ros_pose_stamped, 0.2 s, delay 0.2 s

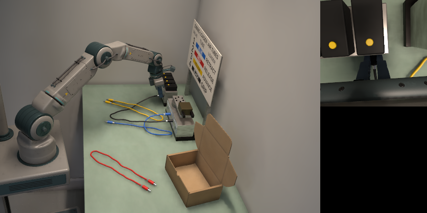R 711 295 917, 26 -4 -96, -15 -99 0, 12. Base. Camera 67 -1159 1913, 34 76 -56, 93 -34 10
pose: {position: {x: 0.7114, y: 0.2948, z: 0.9168}, orientation: {x: 0.988, y: -0.074, z: 0.134, w: 0.011}}
gripper: {position: 0.0116}
base: {forward: 0.0000, left: 0.0000, turn_left: 0.000}

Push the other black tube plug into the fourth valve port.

pose: {position: {x: 0.7070, y: 0.2971, z: 0.9166}, orientation: {x: 0.988, y: -0.074, z: 0.132, w: 0.011}}
gripper: {position: 0.0276}
base: {forward: 0.0002, left: 0.0000, turn_left: -0.001}
